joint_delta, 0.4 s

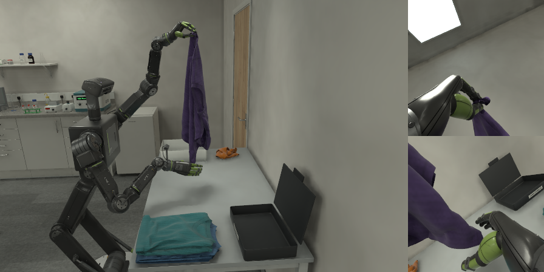R joints 23 10 -45 109 -18 -56 118, 542 44 201, 54 77 -35, 82 -57 0, 90, tips 15 -6 124, 21 99 125, 4 100 125, -13 99 122, -28 100 105. L joints 130 14 -50 52 43 -49 29, 565 92 937, 93 -27 -26, -25 7 -97, 0, tips 16 -37 125, 22 -52 126, 9 -51 126, -13 -47 122, -27 -49 110. Torso joints 466. Base. Camera 587 -1469 852, 1 95 -30, 100 -2 -2

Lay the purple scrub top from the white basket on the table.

R520494484478493502522499t500501500i500500500m500500500r500500500l500500500 L502499500498501500498500t504460478i496525488m496513493r500499500l500499500 B500500500
